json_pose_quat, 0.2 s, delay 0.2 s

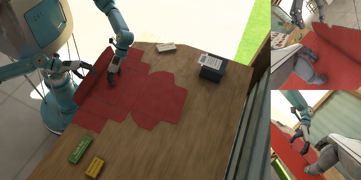R 356 -70 873, 58 21 -79, 74 27 62, 68, tips 16 6 125, 21 89 125, 4 89 125. L 444 25 797, 1 -1 -100, 1 100 0, 60, tips 15 -9 124, 21 -85 125, 4 -84 125. Base. Camera 857 -576 1689, -26 52 -81, 90 43 0
{"right": {"position": [0.356, -0.070, 0.873], "rotation": [0.188, 0.544, 0.773, 0.266], "gripper": 0.068, "thumb": [0.016, 0.006, 0.125], "index": [0.021, 0.089, 0.125], "middle": [0.004, 0.089, 0.125]}, "left": {"position": [0.444, 0.025, 0.797], "rotation": [0.005, 0.004, 1.000, -0.003], "gripper": 0.060, "thumb": [0.015, -0.009, 0.124], "index": [0.021, -0.085, 0.125], "middle": [0.004, -0.084, 0.125]}, "base": [0.000, 0.000, 0.000]}

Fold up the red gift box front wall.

{"right": {"position": [0.355, -0.069, 0.872], "thumb": [0.016, 0.006, 0.124], "index": [0.021, 0.090, 0.125], "middle": [0.004, 0.090, 0.125]}, "left": {"position": [0.442, 0.027, 0.791], "rotation": [0.001, 0.002, 1.000, -0.002], "gripper": 0.061, "thumb": [0.019, -0.008, 0.124], "index": [0.021, -0.084, 0.125], "middle": [0.004, -0.086, 0.126]}}
